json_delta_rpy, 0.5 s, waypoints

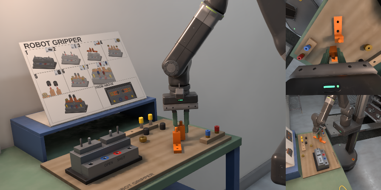R 475 50 913, -1 0 -100, 84 55 0, 23. Base. Camera -28 998 1308, 55 -80 -25, -83 -55 -6

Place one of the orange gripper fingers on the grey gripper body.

{"arm": {"position": {"x": 16.7, "y": 36.8, "z": 83.9}, "rotation": {"roll": -0.2, "pitch": -0.4, "yaw": -7.0}, "grip": 0.00}, "base": {"forward": 0.2, "left": 0.5, "turn_left": 0.0}}
